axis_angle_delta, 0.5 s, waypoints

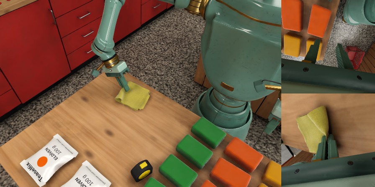R 445 -332 22, -2 52 -85, 1 -85 -52, 3. L 368 201 173, 0 0 -100, -100 -2 0, 38. Camera 914 146 750, -50 -42 -75, -64 76 0

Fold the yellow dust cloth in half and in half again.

right position: 0.0 -0.4 0.0; rotation: -1.00 -0.03 -0.01 0.2; gripper: 1.6
left position: 1.0 -1.1 -0.1; rotation: -0.34 -0.28 0.90 3.3; gripper: 4.1
